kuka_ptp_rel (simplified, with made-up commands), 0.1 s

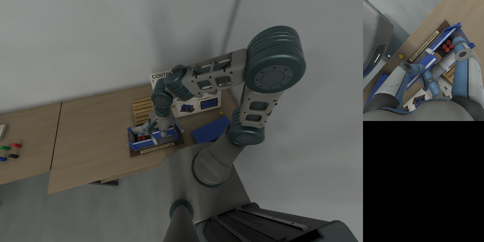R joints 61 -119 5 125 -8 41 65, 287 160 187, -1 17 -99, 100 -3 -2, 0, tips 0 -7 157, 97 0 156, 0 9 157, -98 0 156. Torso joints 582. Base. Head -17 62. Camera 2 145 785, 45 -14 -88, -29 -96 0

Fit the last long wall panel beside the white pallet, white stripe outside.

PTP_REL {A1 0.19, A2 -0.03, A3 0.03, A4 0.38, A5 0.20, A6 -0.72, A7 -0.40}
GRIP(0.1)
